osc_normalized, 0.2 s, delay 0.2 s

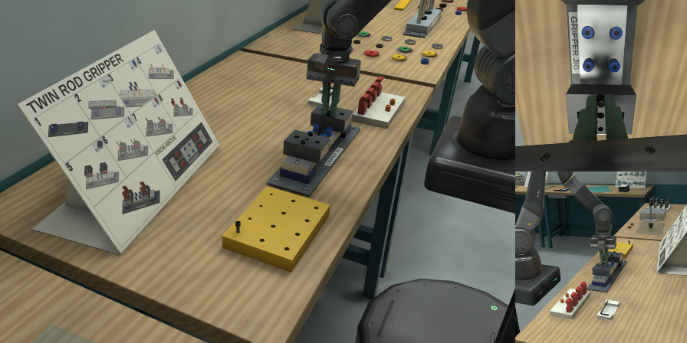R 412 116 96, 0 0 -100, 99 11 0, 8. Base. Camera 53 1173 616, 39 -75 -53, -88 -47 1

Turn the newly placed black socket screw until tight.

[0.001, 0.003, -0.001, 0.002, 0.003, -0.710, 1.00, 0.000, 0.000, 0.000]
